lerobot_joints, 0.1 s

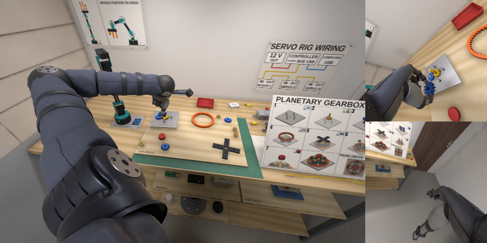R joints 38 123 -29 123 108 -51 18, 388 -434 268, 0 0 -100, 100 0 0, 96, tips 15 -12 123, 21 106 124, 4 106 125, -13 107 122, -28 104 102. L joints 33 101 -43 113 56 -81 78, 382 589 116, -19 10 -98, -52 -86 1, 18, tips 15 -23 124, 16 -68 125, 7 -45 63, -10 -42 57, -22 -42 51. Torso joints 584. Base. Head 52 40. Camera 102 67 545, 47 60 -64, 79 -62 0
{"right_j1.pos": 37.6, "right_j2.pos": 123.3, "right_j3.pos": -28.9, "right_j4.pos": 123.4, "right_j5.pos": 108.1, "right_j6.pos": -50.9, "right_j7.pos": 17.9, "right_grip.pos": 100, "right_thumb_x.pos": 14.9, "right_thumb_y.pos": -12.0, "right_thumb_z.pos": 123.1, "right_index_x.pos": 21.1, "right_index_y.pos": 105.6, "right_index_z.pos": 124.2, "right_middle_x.pos": 3.9, "right_middle_y.pos": 106.2, "right_middle_z.pos": 125.3, "right_ring_x.pos": -12.5, "right_ring_y.pos": 106.7, "right_ring_z.pos": 121.6, "right_little_x.pos": -28.2, "right_little_y.pos": 104.4, "right_little_z.pos": 102.2, "left_j1.pos": 33.1, "left_j2.pos": 101.1, "left_j3.pos": -43.0, "left_j4.pos": 113.3, "left_j5.pos": 56.2, "left_j6.pos": -80.8, "left_j7.pos": 78.2, "left_grip.pos": 19, "left_thumb_x.pos": 15.1, "left_thumb_y.pos": -23.5, "left_thumb_z.pos": 124.2, "left_index_x.pos": 16.5, "left_index_y.pos": -68.4, "left_index_z.pos": 125.5, "left_middle_x.pos": 6.8, "left_middle_y.pos": -44.7, "left_middle_z.pos": 63.1, "left_ring_x.pos": -10.3, "left_ring_y.pos": -41.8, "left_ring_z.pos": 56.7, "left_little_x.pos": -21.9, "left_little_y.pos": -41.7, "left_little_z.pos": 51.2, "t1.pos": 584.0, "forward.pos": 0.0, "left.pos": 0.0, "turn_left.pos": 0.0, "pan.pos": 51.9, "tilt.pos": 39.9}

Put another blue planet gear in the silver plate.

{"right_j1.pos": 37.6, "right_j2.pos": 123.2, "right_j3.pos": -28.8, "right_j4.pos": 123.4, "right_j5.pos": 108.1, "right_j6.pos": -50.9, "right_j7.pos": 18.0, "right_grip.pos": 100, "right_thumb_x.pos": 14.9, "right_thumb_y.pos": -11.9, "right_thumb_z.pos": 123.1, "right_index_x.pos": 21.1, "right_index_y.pos": 105.6, "right_index_z.pos": 124.2, "right_middle_x.pos": 3.9, "right_middle_y.pos": 106.2, "right_middle_z.pos": 125.3, "right_ring_x.pos": -12.6, "right_ring_y.pos": 106.7, "right_ring_z.pos": 121.6, "right_little_x.pos": -28.2, "right_little_y.pos": 104.3, "right_little_z.pos": 102.2, "left_j1.pos": 33.2, "left_j2.pos": 92.5, "left_j3.pos": -38.7, "left_j4.pos": 102.4, "left_j5.pos": 52.3, "left_j6.pos": -77.7, "left_j7.pos": 64.1, "left_grip.pos": 3, "left_thumb_x.pos": 17.1, "left_thumb_y.pos": -45.7, "left_thumb_z.pos": 118.2, "left_index_x.pos": 18.0, "left_index_y.pos": -47.0, "left_index_z.pos": 118.9, "left_middle_x.pos": 6.9, "left_middle_y.pos": -44.8, "left_middle_z.pos": 63.0, "left_ring_x.pos": -10.5, "left_ring_y.pos": -42.0, "left_ring_z.pos": 56.6, "left_little_x.pos": -21.5, "left_little_y.pos": -41.7, "left_little_z.pos": 50.9, "t1.pos": 584.0, "forward.pos": 0.0, "left.pos": 0.0, "turn_left.pos": 0.0, "pan.pos": 51.8, "tilt.pos": 39.9}
